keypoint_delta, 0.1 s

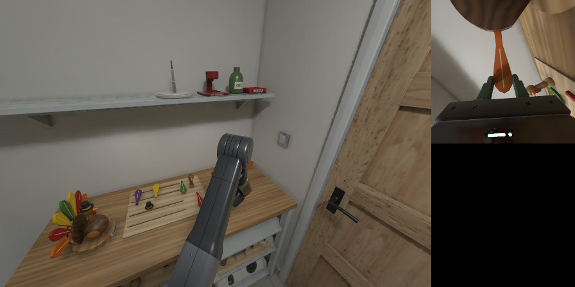R 0 569 757, -44 0 90, -37 91 -18, 41. Base. Camera 1569, 0 42 91, 100 0 0

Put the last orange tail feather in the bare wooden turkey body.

R504502502497505500501495501 B500500500
